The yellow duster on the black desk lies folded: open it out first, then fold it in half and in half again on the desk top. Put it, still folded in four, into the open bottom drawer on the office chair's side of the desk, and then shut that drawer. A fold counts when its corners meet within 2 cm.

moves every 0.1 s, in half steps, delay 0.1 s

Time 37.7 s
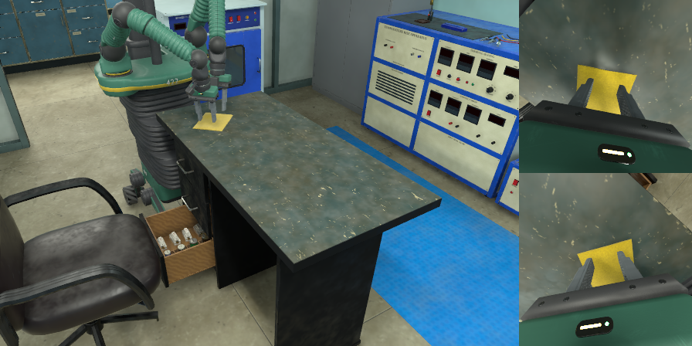C534 R446685632504598517403499525050e377580639 L453685660495598483597500475050e450556720

L499498501
hold
hold
hold
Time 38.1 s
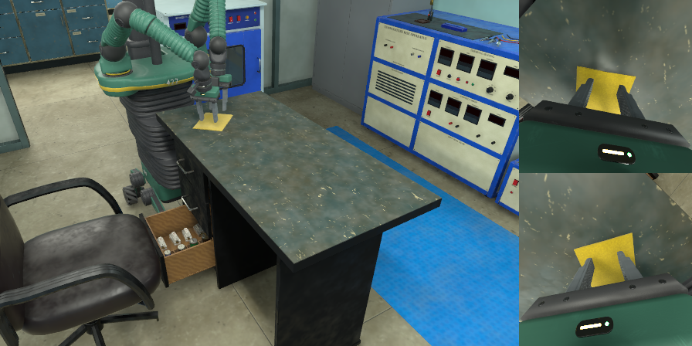C534 R447685633504598517403500525050e377580639 L453685660495598483597500475050e450556720

R497498500
R497498497 L497496500
hold
R497498500
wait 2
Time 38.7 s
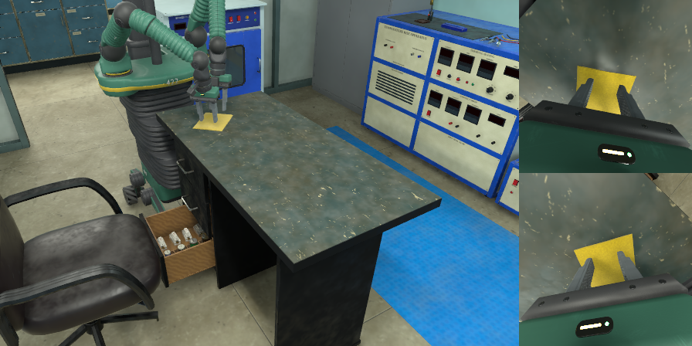C534 R446685633504598517403500525050e377580639 L453685660495598483597500475050e450556720

hold
R509504497500498500497 L509506497499500499497
R521512493 L519514493499498499500
R527518494499498499500 L524518491
R526518495499496499500 L524516491500498500500
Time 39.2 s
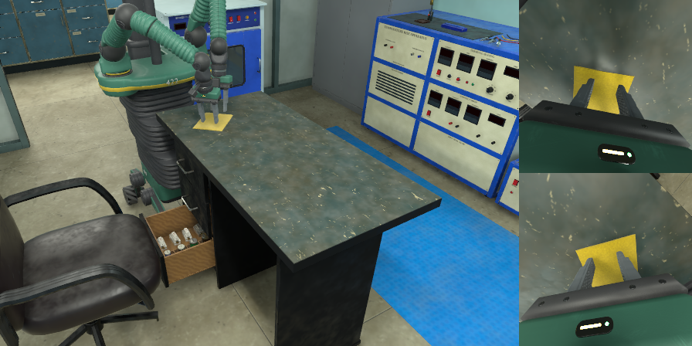C534 R449687632504598517403499524047e380584638 L456687659496598483597500476047e453558718

R516514496 L516514496
R507514499 L507514499
R501514499 L500514500
R500512500 L500512500
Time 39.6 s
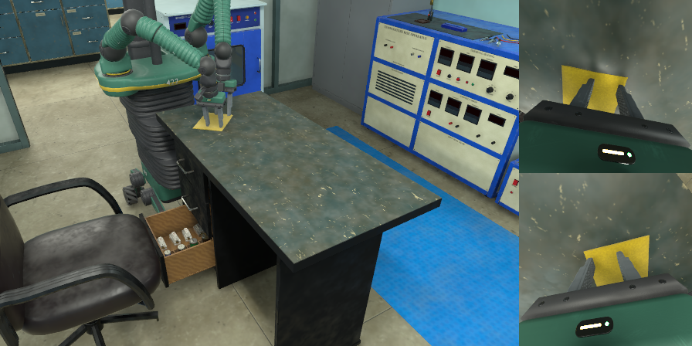C534 R453691631504598517403500522047e383588637 L459691658496598483597500477047e456561715

R499506501
hold
hold
R499504501500500500490 L499504501500500500490
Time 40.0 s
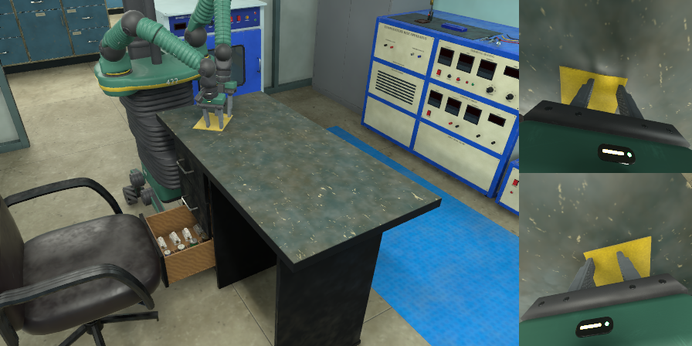C534 R453692631504599516403500522047e383588637 L459692658496598483597500477047e456561715

R499504501500500500490 L499504501500500500490
R500504500500500500490 L499504501500500500490
R500504500500500500490 L500504500500500500490
R499504501501500499490 L500504500500500500490
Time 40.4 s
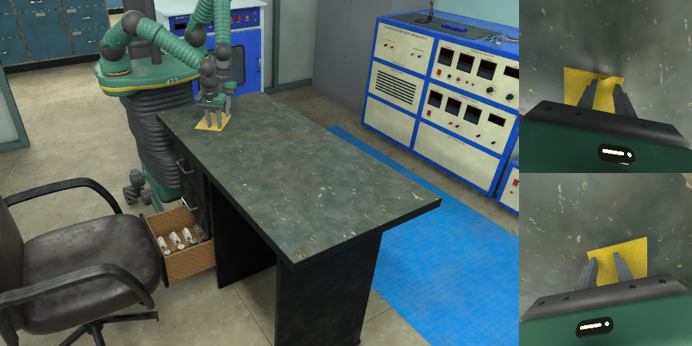C534 R452692631504599516403500522025e383588638 L459692658496598482597500477025e456561715

R500504500501500499490 L500504500500500500490
R500506500500500500490 L500504500500500500490
R500506500500500500490 L500504500500500500490
R500508500500500500491 L500504503500500500491
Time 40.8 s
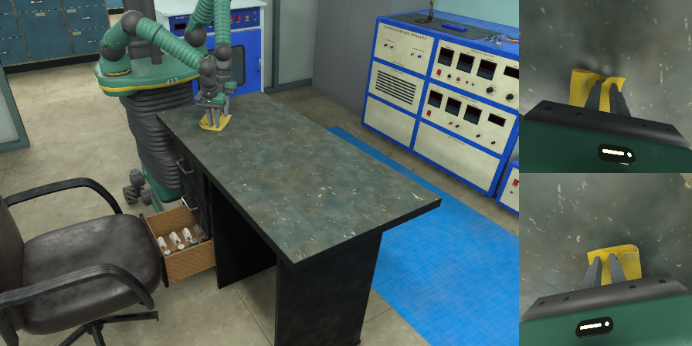C534 R452691631504599517403500522013e383588637 L459692657496598482597500477016e456561715

R501508499500500500494 L500504503501500499492
L500504503503500500492
L500504503501500501493
hold
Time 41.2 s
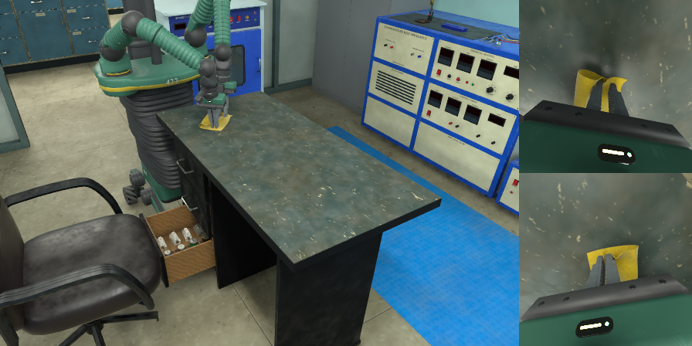C534 R453692631504598517403500522005e383588637 L459692657496598483597500477014e456561714

hold
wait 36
R499500499 L500500503
R499488499 L500486503
R499472499 L498472504
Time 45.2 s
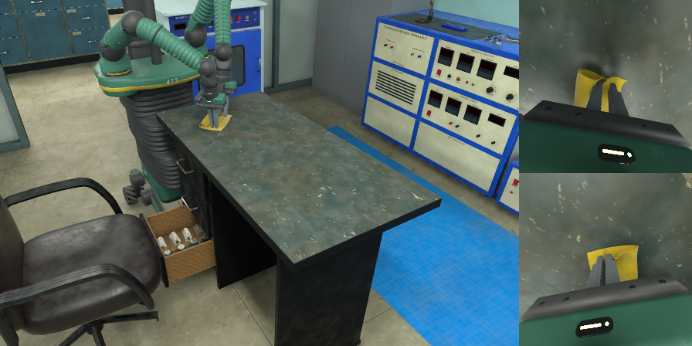C534 R453691631504598517403500522004e383588638 L459691657496598483597500477012e455560715

R499460501499500499495 L497464503500500500494
R497462503 L497466503e495490521
L499478501500500500495e501494513
R499492501 Le503500503
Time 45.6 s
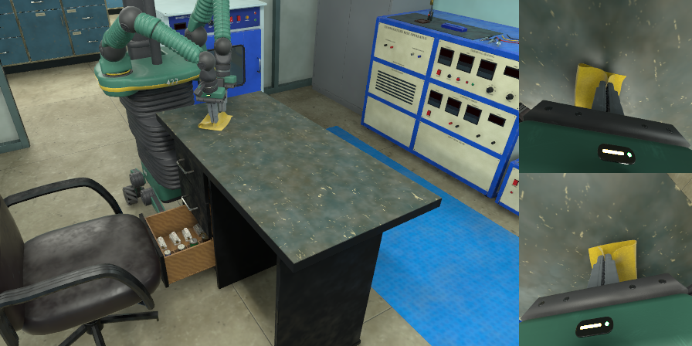C534 R453685631504599516403501522002e381584639 L459685658496598483597500477003e454558720

hold
R499498501
hold
hold
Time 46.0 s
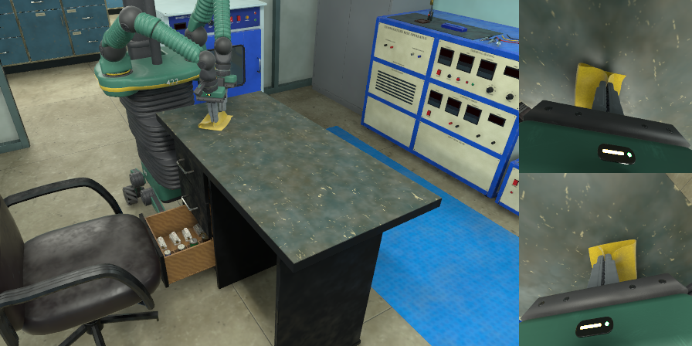C534 R453685631504599516403501522002e381584639 L459685658496598483597500477003e454558720

hold
hold
Le520508506
Le536514515
Le545518518
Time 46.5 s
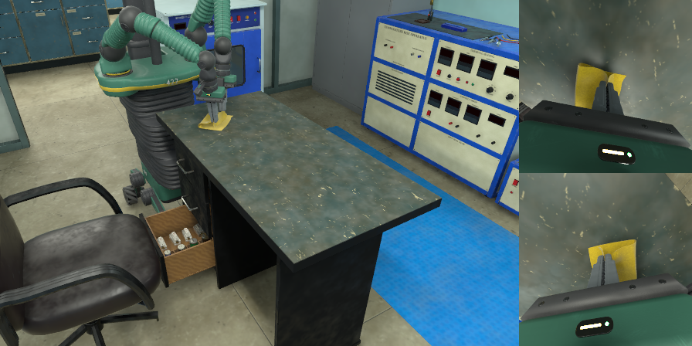C534 R453685631504599516403501522002e381584639 L459685658496598483597500477003e457559722

Le548520518
R494494503 L496494501e545520521
R472472508500502500500 L473470506e512500527
R444444514e448450506 L444444514e469474535
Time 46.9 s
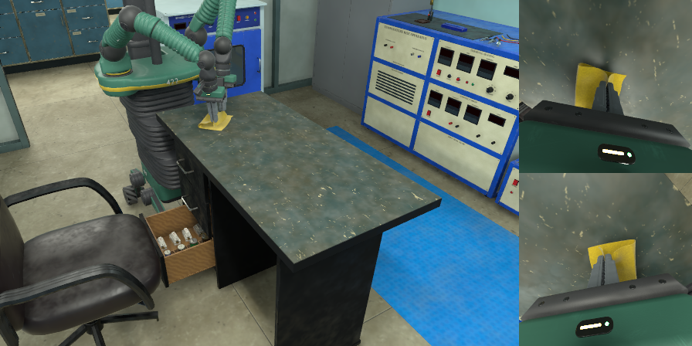C534 R451683631504599516403500523002e379582639 L457683658496598483597500477003e464561727

R425426519e433436514 L427428519500502500500
R422424519501502501500 L423424521
R426424518 L427424519501502501500
R429424518 L429428521501502501500e456480547
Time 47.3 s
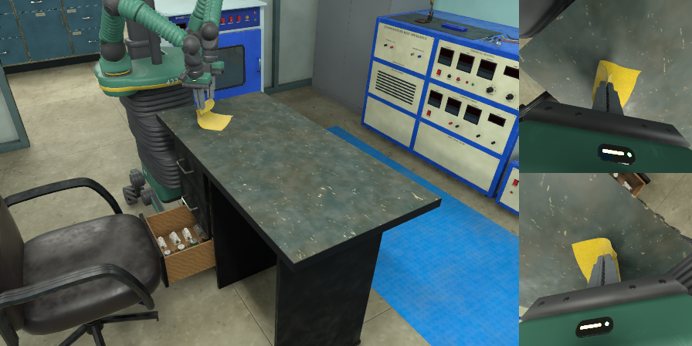C534 R436668635505599516403501524002e365567645 L443668662497598482597499476003e449553736

R429422518 L430426519e485492551
R430420519 L432422521e506502550
R433420520 L432420521
R434420518 L432420518
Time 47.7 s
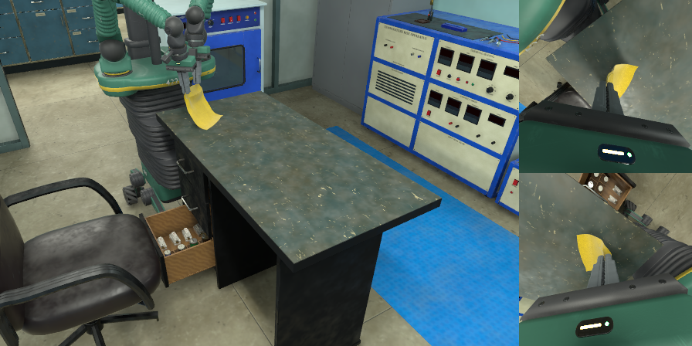C534 R422652639505599516403501524002e352556657 L429652666497598482597499476003e448552747

R433424517 L433422517
R437432515 L437434518
R469476511 L466478510
R506526500 L503526500
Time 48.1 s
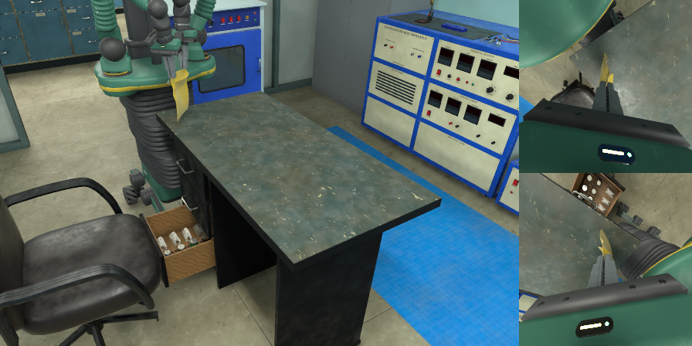C534 R411641642505599516403501525002e346550672 L418641669497598482597499476003e450553750

R537548490 L536548488501502501500e479492490
R553544486 L551544484
R558540486 L558542486
R563544487 L561544489
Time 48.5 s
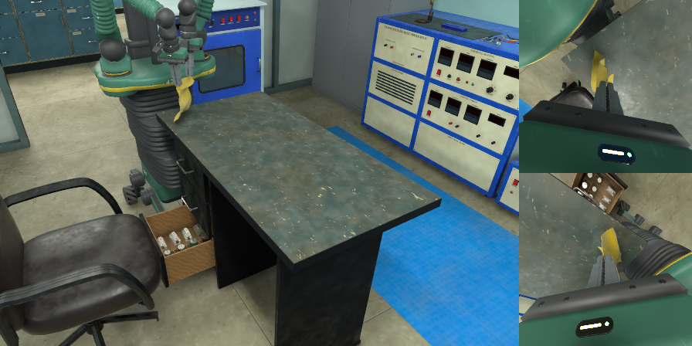C534 R420651639503598518403499524002e351556657 L427651666495598483597500475003e447552747

R565552485 L564552486
R567558483 L564558483
R565560485 L566560482
R565560485 L564560483
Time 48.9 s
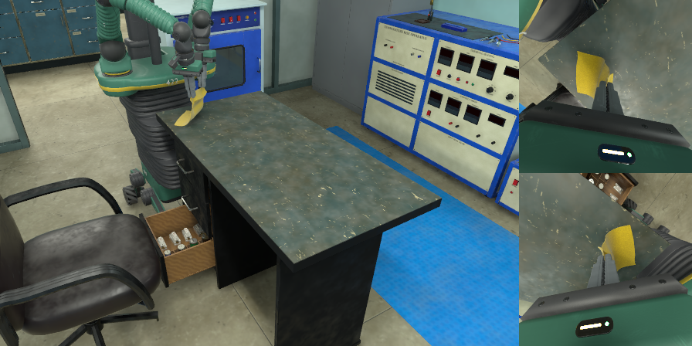C534 R434663636503598518403499524002e363566646 L441663663495599483597500475003e447552738

R565560485 L564560483
R567560483 L565562485
R566560482 L564562486
R564558483 L563558485
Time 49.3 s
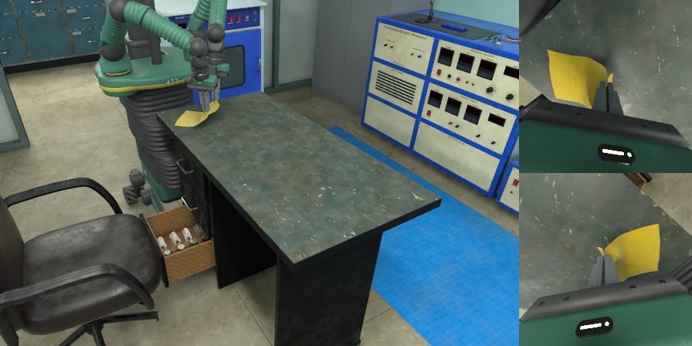C534 R448677633503598517403499524002e376579639 L455677659495598483597501475003e459558730

R560546485 L561546486
R556534486 L554534487
R540524490 L538526491
R521520493 L520524495
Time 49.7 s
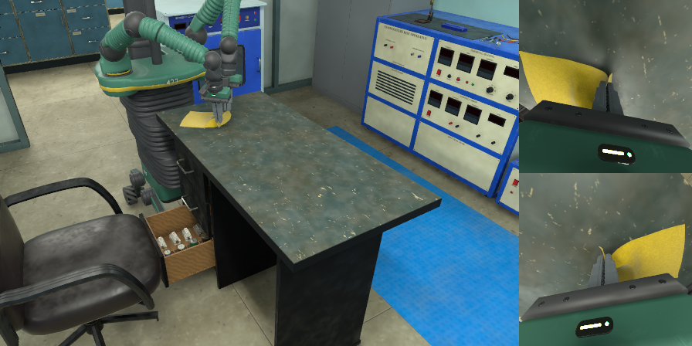C534 R459686630503598517403499524002e386591638 L466686656495598483597500475003e468565725

R501520499 L500522500
R487520501 L487522501
R483522502 L484520504
R489526500 L487520504
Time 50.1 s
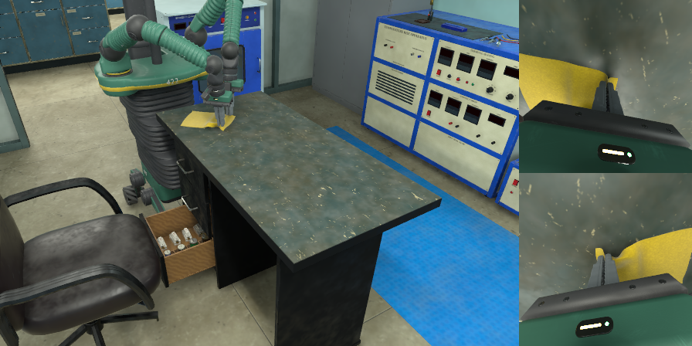C534 R458691630504599517403500524002e386592637 L466690656497598482597499475003e468566722

R496512498 L490520504
hold
hold
R509502495500500500540 L504516502503500503540
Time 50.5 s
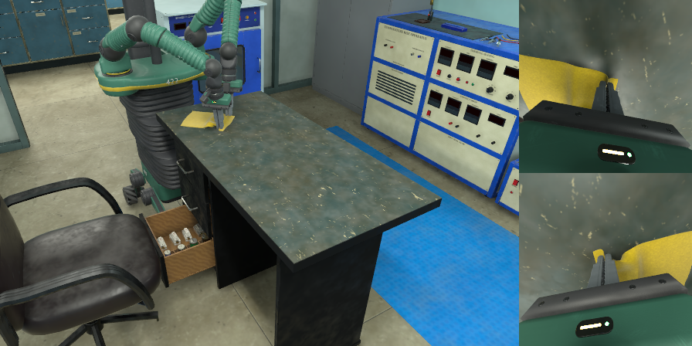C534 R458692630504599517403500524002e386593637 L466690656497598481597498475003e468565721

R520502492500500500540 L514516498504500504540
R528502492500500500540 L524510491503500503540
R527502494500500500535 L527502494500500500529e524518505
R527502494 L527502494e522516506
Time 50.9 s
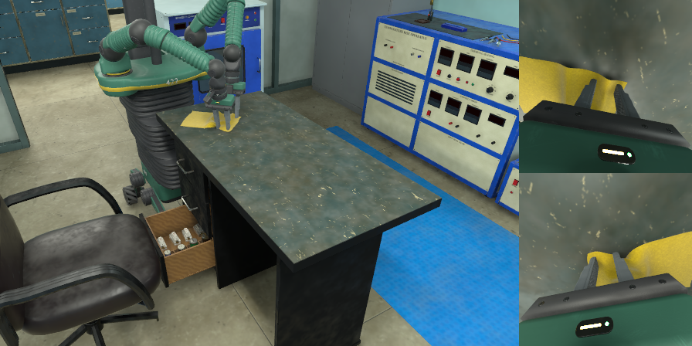C534 R463692629504598517403500524046e390597638 L470692655496598483597500475052e472569722

R527502494 L527500494e518514505
R526498492 L527496494500500500500e511510503
R521490493 L524488494
R511470497 L513470496
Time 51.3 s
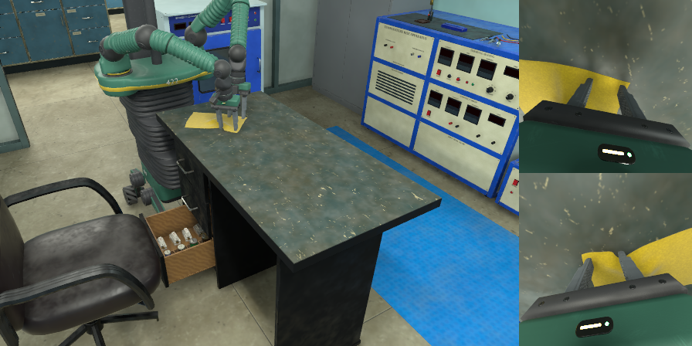C534 R468692627504598517403500524053e394602640 L475692654495598483597500475053e475571723

R499448501500504500500 L503450497499504499500
R472442508499522499500 L496444501499522499500
R446450516499544499500 L494452500500542500500
R426464521500560500500 L494466500500560500500
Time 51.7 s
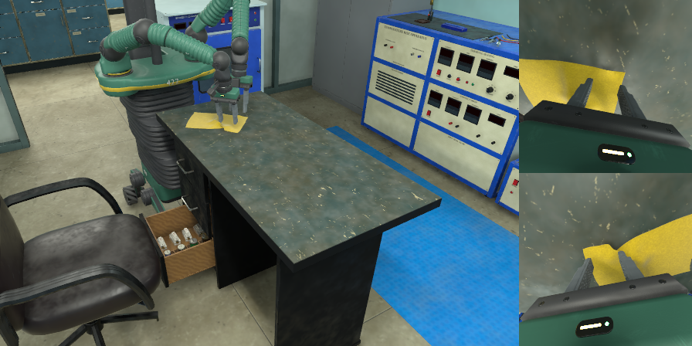C534 R464682629507599515408501539053e388590640 L476682654494598483592499460053e474569728

R415476523503570500500 L494476500500570500500
R409482523503576500500 L494482500500574500500e541540508
R410482527501576501500 L493484496501576499500e540544498
R424488536501576501500 L489488486501576499500
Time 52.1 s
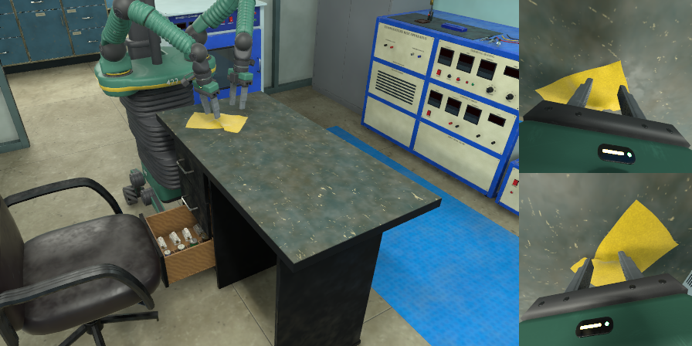C534 R447678634515598509440501580053e373570647 L475678653486598489559499419053e482576731

R437494547501576501500 L484494474500576500500
R446498554501574501500 L480500464500574500500
R451500555501574501500 L478502460500574500500
R452502557501574501500 L478502460499574499500
